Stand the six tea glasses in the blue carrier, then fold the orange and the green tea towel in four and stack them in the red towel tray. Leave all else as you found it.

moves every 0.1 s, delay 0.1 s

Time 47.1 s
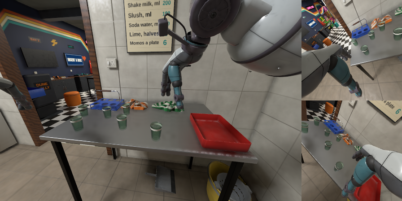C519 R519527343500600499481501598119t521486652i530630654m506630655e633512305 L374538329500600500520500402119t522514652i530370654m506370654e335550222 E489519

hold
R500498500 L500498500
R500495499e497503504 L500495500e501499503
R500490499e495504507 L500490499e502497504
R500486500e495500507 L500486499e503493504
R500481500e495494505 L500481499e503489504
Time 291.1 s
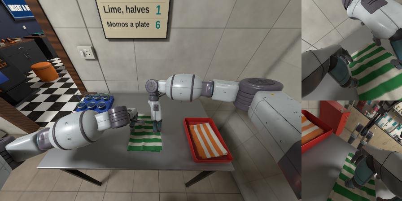C543 R509642348500600500499500400070t521512653i530603654m506603654e602563328 L471642348500600500499500400070t521487653i530397655m506397654e362599283 E500543

hold
R500501500
hold
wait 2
R500508500 L500509500e499500498
R500517500 L500518500e500503496
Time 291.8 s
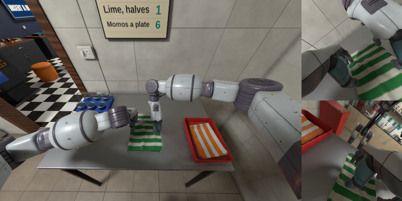C543 R509642348500600500499500400070t521512653i530603654m506603654e602563328 L471642348500600500499500400070t521487653i530397655m506397654e362599283 E500543

R500523500 L500523500e500507494
R500523500 L500523500e501508494
R500521500 L500521500e500507494
R500518500 L500518500e500506495
R500511499 L500512500e500504497
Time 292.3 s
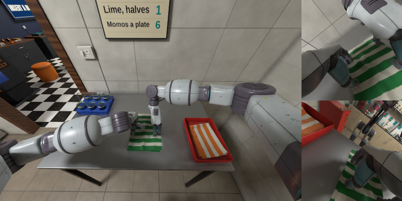C543 R510653348500600500499500400070t521512653i530603654m506603654e600568327 L471653348500600500499500400070t521487653i530397655m506397654e363602281 E500543

R500504500
hold
Ri500501501
hold
R500502500
Rt500502500i500499500m500499501 Lt500499500i500502500m500501501
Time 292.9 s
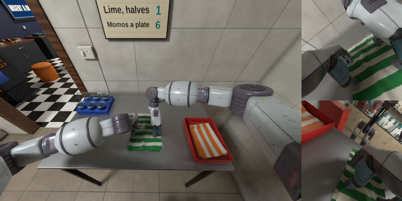C543 R509655348500600500499500400070t521512653i530602655m506603654e600570327 L471655349500600500499500400070t521487653i530397655m506397654e363603280 E500543

R500502500t500505500i500496500m500495500 Lt500495500i500505500m500505500
hold
Ri500495500m500495500 Li500505500m500505500
Rt500504500m500495500 Lt500496500i500505500m500505500
Rt500504500i500495500m500495500 Lt500496500i500505500m500505500
Rt500504500i500495500m500495500 Lt500496500i500505500m500505500
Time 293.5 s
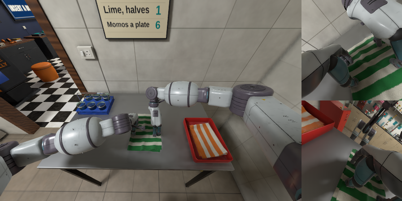C543 R509655348500600500499500400061t521517653i530599655m506596654e600570327 L471655349500600500499500400061t521484653i530403655m506403654e363603280 E500543

Rt500504500i500495500m500495500 Lt500495500i500505500m500505500
Rt500504500i500494500m500495500 Li500505500m500505500
Rt500505500m500495500 Lt500495500i500505500m500505500
Ri500494500m500495500 Lt500495500i500505500m500505500
Rt500505500i500494500m500495500 Lt500495500i500505500m500505500
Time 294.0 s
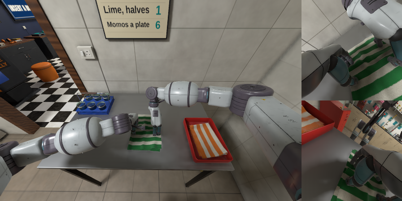C543 R509654348500600500499500400051t521521654i530595655m506589655e600570327 L471655349500600500499500400050t521480654i530408655m506411654e363603280 E500543

Rt500505500i500493500m500495500 Lt500494500i500505500m500505500
Rt500505500i500493500m500495500 Lt500494500i500506500m500505500
Rt500506500i500492500m500495500 Lt500494500i500506500m500505500
Rt500506500i500492500m500495500 Lt500493500i500506500m500505500
Rt500506500i500491499m500495500 Lt500493499i500506499m500505500
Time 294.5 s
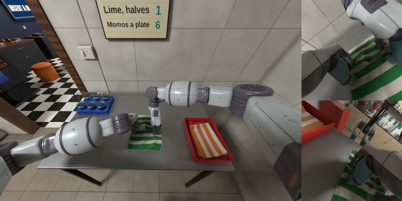C543 R509654348500600500499500400037t521527654i530589656m506582655e600570328 L471655349500600500499500400037t521474654i530416655m506418654e363603280 E500543

Rt500506500i500491499m500495500 Lt500493499i500506500m500505500
Rt500506499i500492499m500495500 Lt500493500i500506500m500505500
R500502501t500507500i500493500m500495500 Lm500505500
Rt500506500i500494500m500495500 Lt500495500i500506500m500505500
Rt500505500i500494500m500495500 Lt500493500i500506500m500505500
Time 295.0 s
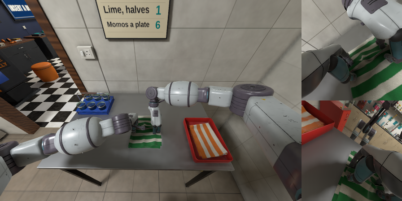C543 R509654348500600500499500400021t521535654i530579655m506574655e600569327 L471655349500600500499500400022t521466654i530423655m506426655e363603280 E500543

Rt500507499i500493499m500495499 Lt500493500i500507500m500505500
Rt500507499i500493499m500494499 Lt500494500i500507500m500505500
Rt500506500i500493500m500495500 Lt500493499i500508499m500506499
Rt500505500m500496500 Lt500493499i500508499m500506499
Rt500505500i500499500m500495500 Lt500494500i500508499m500505500
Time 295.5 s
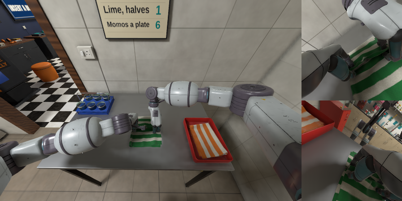C543 R509654348500600500499500400006t521542654i530571655m506567655e600569327 L471655349500600501499501400005t521458654i530431655m506433655e363603280 E500543

Rt500507499i500500499m500494499 L500503499t500494500i500502499m500505500
Rt500504499i500496499m500499499 Lt500496499i500504499m500502499
Rt502515495i500488496m500496497 Lt501483495i499513496m501506497
Rt503526490i499480493m500492495 Lt503471489i499521492m501510495
Rt505534485i499477490m501488494 Lt504463484i498526488m501513493
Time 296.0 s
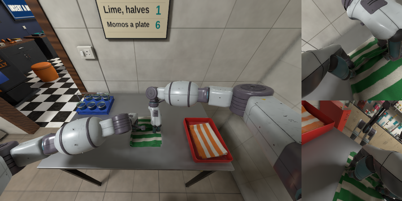C543 R509654348500600500499500400001t521546653i530568655m506566655e600569327 L471655349500600500499500400001t521456654i530435656m506435655e363603280 E500543

hold
Lm501512494
Rt505532486 Li497524489
hold
Ri500478490
hold
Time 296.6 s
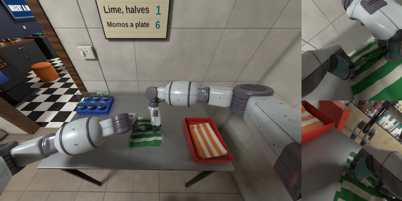C543 R509654348500600500499500400000t520547653i529567655m507566655e600569327 L471655349500600500499500400000t521455654i530436655m506437654e363603280 E500543

hold
R501495501i494481491 L499496499
R501486501t504533486 L499487499
R501479501i496481491 L499480500
R501477500 L499478500
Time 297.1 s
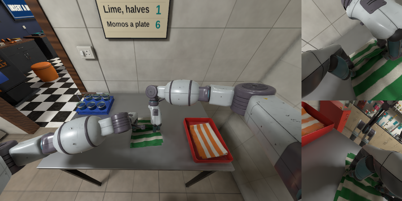C543 R509650348500600500499500400000t518547653i526565654m506566655e600568327 L471651348500600500499500400000t521455654i529436655m506437654e362602280 E500543

R500480499e502488501 L499480499500500500500
R500484500 L500483500
R500491501 L500490501
R501498500
hold
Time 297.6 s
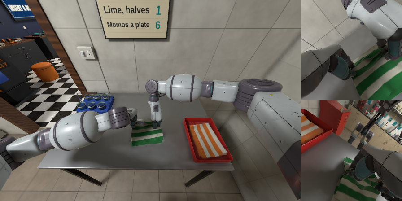C543 R509643348500600500499500400000t517547653i526565654m506566655e602564328 L471643349500600500499500400000t521455654i529436655m506437654e362599283 E500543

hold
hold
R500488499500501500500 L499488500500501500500
R500475498500503500500 L499474501500503500500e496486508
R501464497500505500500e509481499 L501462503500504500500e496480512
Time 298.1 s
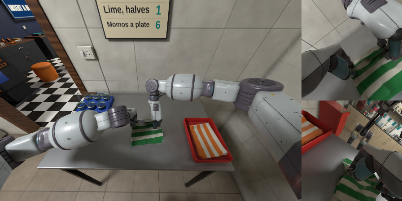C543 R510639348500600500498500400000t517547653i526565654m506566655e602563327 L471640348500600500498500400000t521455654i529436655m506437654e362599283 E500543

R502462494499506500500e512480497 L503460503500506500500
R506459492499510500500e518480493 L508458504500510500500
R509461489500514500500e525483489 L514460505499514501500
R512467486500517500500e531486485 L520466506499516501500
R515474484499518500500e534489481 L524473506500518500500
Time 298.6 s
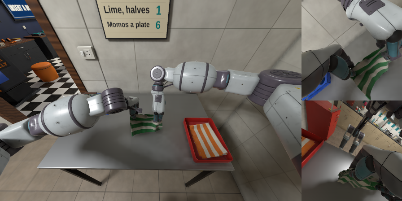C543 R512619344500600501481501402000t517547653i526565654m506566655e611553325 L476619351500600500481500402000t522455654i529436655m506437654e362589290 E500543

R517479483499519501500e535491478 L526479506500519500500
R516479483499519501500 L526480506500519500500
R516481482499519501500 L526482506499519499500
R517483483499519501500 L527482505500520499500
R520485484500520500500 L531484504500519500500
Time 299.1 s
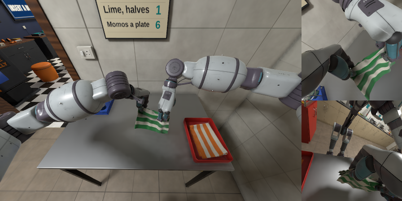C543 R521607334500600500446500416000t517547653i526565654m507566655e632547311 L490607354500600500446500416000t522455654i529435655m506437654e369583301 E500543

R524487484500520500500e537491465 L538487503500519500500
R529491484499519501500e538492460 L545492501500519500500
R532495484499519501500 L550495499500519499500
R534498485499518501500 L554497497500518499500
R535500486500518501500 L555499496500518500500
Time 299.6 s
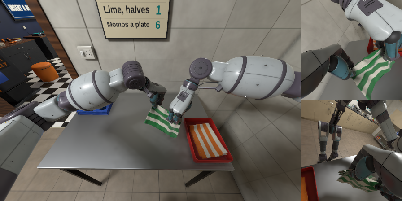C543 R536603326500600500421500439000t516547653i526565654m507566655e650544290 L514603354500600500421500439000t522455654i529435656m506438654e386582315 E500543

R535500487500518500500 L555501495500518500500e545500526
R535500486500517500500 L556500496500518500500i499526488e546498524
R534500486500517500500 L556499496500517499500e548499521
R534500486500518500500 L556500496500517499500e549499519
R535501486499518500500 L555501495500518499500
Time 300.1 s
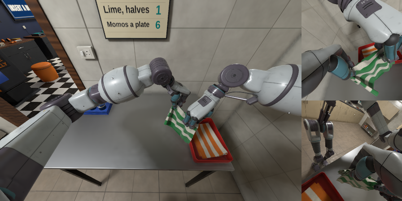C543 R552603320500600501407500464000t516547653i526565654m507566655e663544268 L540603352500600500407500464000t523454654i530435656m506438654e406582326 E500543

R535500487500517500500 L555500496500518500500
R534499487500517500500 L554500496500517500500
R532500488500516500500 L551500496500516499500
R525500490500513500500 L541500496501513499500
R518500493500509500500 L529500498501509499500
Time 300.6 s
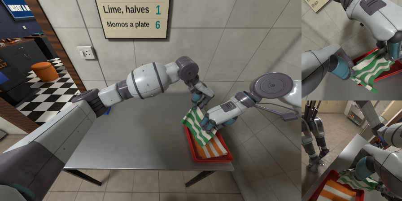C543 R570603313500600500400500494000t516547653i526564654m507566655e671543239 L567603350500600499400500494000t523454654i530435656m506439654e433580333 E500543

R509499496500505500500 L514500500
L503500502500501500500
L498500502
hold
hold
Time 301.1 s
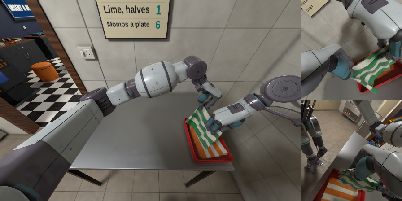C543 R573603312500600500400500500000t516547653i526564654m507566655e673543230 L573603350500600500400500500000t523454654i530435656m506439654e442580334 E500543

hold
hold
hold
hold
hold
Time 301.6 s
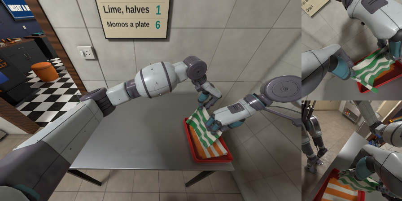C543 R573603312500600500400500500000t516547653i526564654m507566655e672543230 L573603350500600500400500500000t523454654i530435656m506439654e441580334 E500543

hold
hold
hold
hold
hold
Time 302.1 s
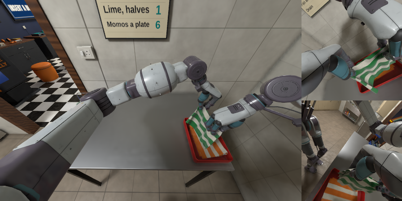C543 R573603312500600500400500500000t516547653i526564654m507566655e672543230 L573603350500600500400500500000t523454654i530435656m506439654e441580334 E500543

hold
hold
hold
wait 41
R497511499 L496511501500500500500
R494522499500501500500 L493522501500501500500
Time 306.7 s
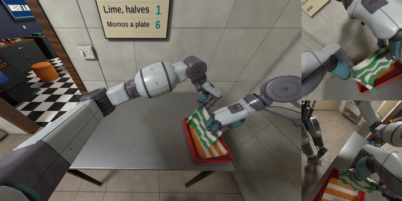C543 R573603312500600500400500500000t516547653i526564654m507566655e672543230 L573603350500600500400500500000t523454654i530435656m506439654e441580334 E500543

R491529500 L492530502
R491529500 L492529502e489513494
R491531499500501500500 L492530502501501500500e488513493
R493530499 L493530501e490514493
R501526499 L501526501
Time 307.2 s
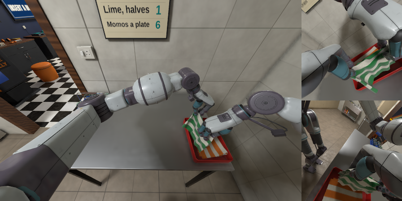C543 R570618312500600500400500502000t516547653i526564654m507566655e672545234 L570618350500600500400500502000t523454654i530435656m506439654e438587331 E500543

R512521499 L511521501500500500500
R520517499500500501500 L519516501500500501500
R524515499500500503500 L523515500500500502500
R524515499500500505500 L524515500501500504500
R524516499500500506500 L523516501501500506500
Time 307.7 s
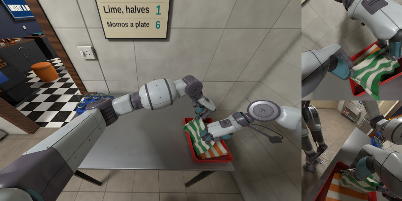C543 R577628312498600500400497503000t516547653i526564654m507566655e672545231 L578628350498600499400498503000t523454654i530435656m506439654e444591330 E500543

R523517499500500507500 L522517501501500508500
R522518500500500508500 L522517501501500508500e534490502
R523519499500500509500 L523517500501500508500e534482504
R523519499500500509500 L522517500501500509500e534475505
R521518499500500508500 L521516500501500508500e533473505
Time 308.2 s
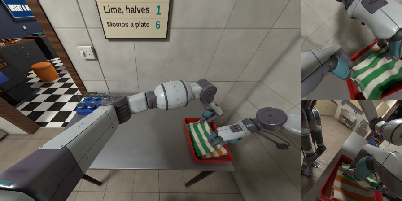C543 R589636312483599501401483503000t516547652i526564654m507566655e673545224 L589637350484599500401484503000t523454654i530435656m506439654e461587331 E500543

R517514500500500506500t509532487 L518513500500500506500t503466485i498525488e528475504
R510506500499499504500t508522492i503488495m500494496 L510505501500500503500t501476490i499516493m500502497e517483502
R503499499t506503498i504504499m499506498 L502497501501500501500t499495497i499498498m500489500e505491501
R499497499500500500500t505489500i502516501m499513499 Lt498510500i499485500m500483501e499497501
Rt505486501i502517501m500515500 L498498500t498513501i499486499m500484501
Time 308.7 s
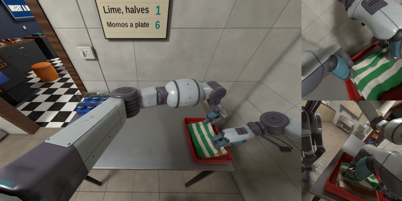C543 R594640312475597500403475502000t518548652i529567653m506569654e672545223 L595640350476597500403476503000t522452652i530433655m506433653e472577332 E500543

Rt503486502i501514501 Lt499514501i500485500m500488501
Rt501494501i501505500m500504500 Lt500506500i500494499m500495500
R501500501t500499500i500501500 L501501500t500501500i500498500
Rt499501500i500499500m500499500 Li500501500
hold
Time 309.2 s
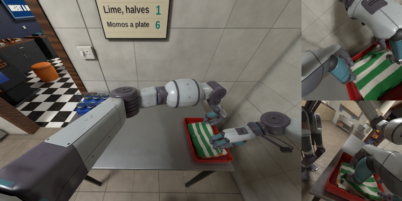C543 R594640312476597500403476503028t522534653i530582654m506582654e673545223 L595640350476597500403476503028t521466653i530418654m506418654e472576332 E500543

R499499501i500499500
hold
hold
hold
R500500500500500499500t500501500i500501500 L500498500
R496501500500500496500t500504500i500497500m500496500 L500491500
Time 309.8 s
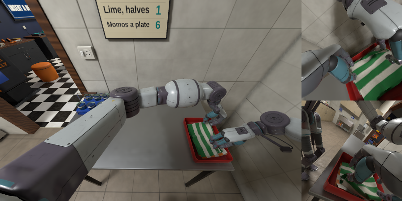C543 R594640312476597500403476503026t521535653i530581654m506581654e673545223 L595640350476597500403476503027t521465653i530418654m506418654e472576332 E500543

R491501500500500493500t500505500i500496500m500495500 L500482500
R488501500500500491500t500505500m500495500 L500475500
R488500500500500491500i500496500m500497500 L499474500
R487500500500499491500t500503499i500498500m500499500 L500473500e500484505
R487501501500500491500t501509497i500494498m500497499 L500474500e500475506
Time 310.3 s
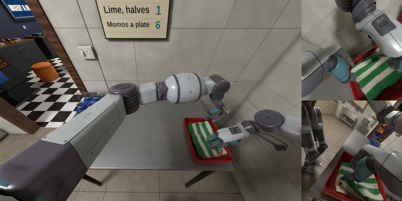C543 R590640312489599500401489503015t522540653i530577654m506575654e673545225 L595629350476597500403476503027t521465653i530419654m506418654e472572334 E500543

R488501501500500490500t499500500i500499500m500499500 L500476500e500470507
R489501501501500491500t500503500i500498500m500499500 L500480500e500477505
R492507500501500493500t500506498i500496499m500498499 L500490500e500490502
R497512500500500495500t500498501i500500501m500501501 L500496500
R504513500i500502501m500501500
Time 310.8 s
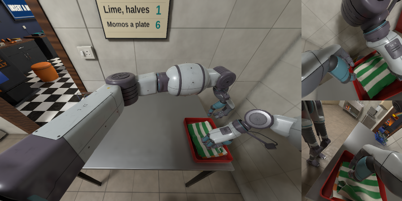C543 R585643312504600500400504503004t522548651i530571653m506573654e672547231 L595620350476597501403476503027t521465653i530419654m506418654e472562336 E500543

R509512500
R512506500
R513502499
R514500500t500499500
R514501500
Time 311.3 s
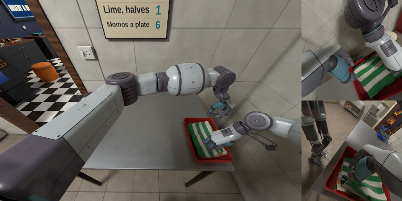C543 R590646312505600500400505502012t521542653i530575655m506575654e672547231 L595620350476597500403476503027t521465653i530419654m506418654e472561336 E500543

R514501500
R514500500
R513500500
R511499500
R507490500
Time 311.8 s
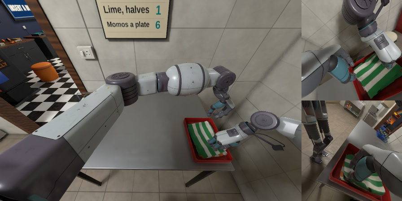C543 R597647312505600500400505502013t521541653i530575655m506575654e673546227 L595620350476597500403476503027t521465653i530419654m506418654e472561336 E500543

R502480501
R499472501
R498469500
R498468500e500498489
R499470500e500500490 Le500503501
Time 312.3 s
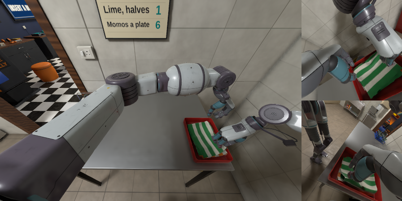C543 R598634312505600500400505502013t521541653i530575655m506575654e673543223 L595620350476597500403476503027t521465653i530419654m506418654e472561336 E500543

R499474500
R499477501
R500489499
R500496500
hold
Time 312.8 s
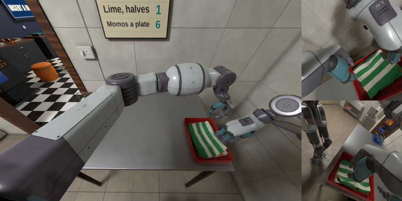C543 R598623312505600500400505502013t521541653i530575655m506575654e673542219 L595619349476597500403476503027t521465653i530419654m506418654e472562336 E500543

hold
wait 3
R500501499
hold
hold
hold
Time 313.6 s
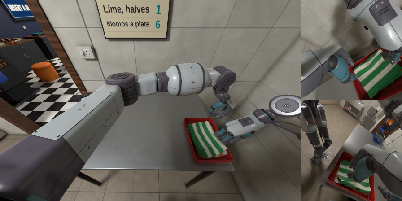C543 R598623312505600500400505502013t521541653i530575655m506575654e673542219 L595619349476597500403476503027t521465653i530419654m506418654e472562336 E500543

R507493504500503500500t500497500i500503500m500503501 L488497500500497500500t500504500i500497500m500497500
R515485509501506500500t500493500i500507500m500507501 L475494500500495499500t500507500i500493500m500493500e471495505
R523476513501509501500t500490500i500510500m500510500 L462489501501492497500t500510500i500490500m500490500e455494506
R526471515500511501500t500489500i500511500m500511500 L454487500501490497500t500511500i500489500m500489500e446495506
R530469516500512501500t500489500i500511500m500511500 L449487500501489497500t500511500i500489500m500489500e442497504
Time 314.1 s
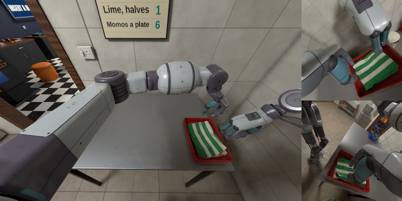C543 R605617316504600500401504512029t521534653i530583655m506583654e673542216 L583616350478598500403479494043t521473653i530410654m506410654e461561338 E500543

R532469518500512501500t500489500i500511500m500511500 L449487500500490497500t501511500i500489500m500489500e442497501
R534468519500513501500t500488500i500511500m500511500 L450485501500490497500t501511500i500489500m500489500e442494498
R533469518500513502500t500488500i500511500m500511500 L449487501500489497500t500511500i500490500m500490500e443495495
R531470516500512501500t500488500i500511500m500511500 L449486501501489497500t500507500i500494500m500494500
R528471515501511501500t500490500i500510500m500510500 L449485501501489497500
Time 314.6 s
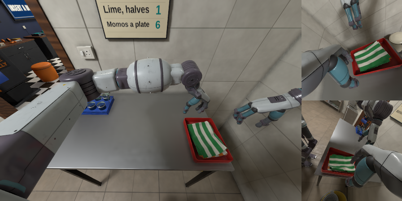C543 R621600325501600500406501534064t521516653i530600655m506600655e672541211 L557610350485599498404485475077t521490654i530393655m506393654e430559338 E500543

R522478512500509500500e500502501 L448486500500489498500
R516485509500506500500e500503502 L448487500500489498500
R508492505 L449486501501489497500
R503497502 L450486501501489497500e449492479
L449486500501490498500e450491476
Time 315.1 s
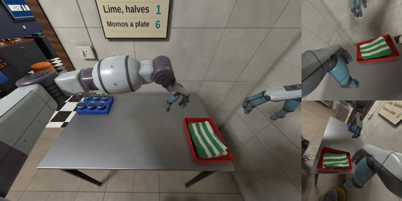C543 R630591329500600500410500544080t521508654i530608655m506608655e672541211 L531602350492600498411492456080t521492654i530392655m506392654e401557330 E500543

L449485500501490498500e451492474
L449487500500489497500e452495471
L449488500500489497500e453495469
L451486501501490498500
L454488500501490498500
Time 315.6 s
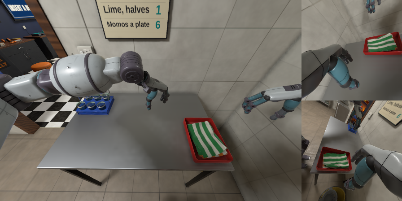C543 R630591329500600500410500544080t521508654i530608655m506608655e672541211 L505595350498600499421498439080t521492654i530392655m506392654e375554316 E500543

L464490500500492498500
L474493500500495499500
L487497500500497500500
L496499501
hold
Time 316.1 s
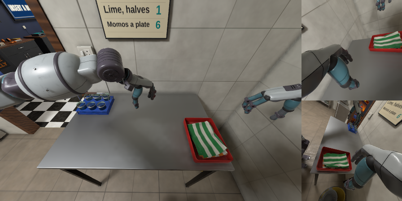C543 R630591329500600500410500544080t521508654i530608655m506608655e673541211 L491591349501600500428500431080t521492654i530392655m506392654e361553303 E500543

hold
hold
hold
hold
hold
hold
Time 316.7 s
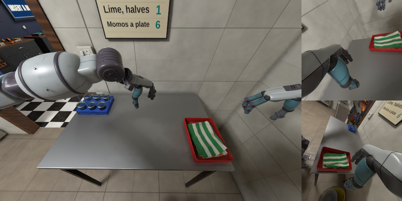C543 R630591329500600500410500544080t521508654i530608655m506608655e673541211 L491591350500600500428500431080t521492654i530392655m506392654e361553303 E500543

hold
hold
hold
hold
hold
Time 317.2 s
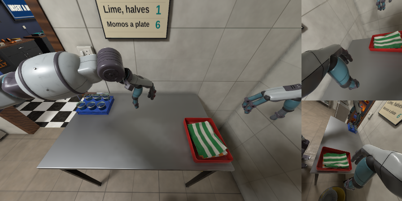C543 R630591329500600500410500544080t521508654i530608655m506608655e672541211 L491591350500600500428500431080t521492654i530392655m506392654e361553303 E500543

done
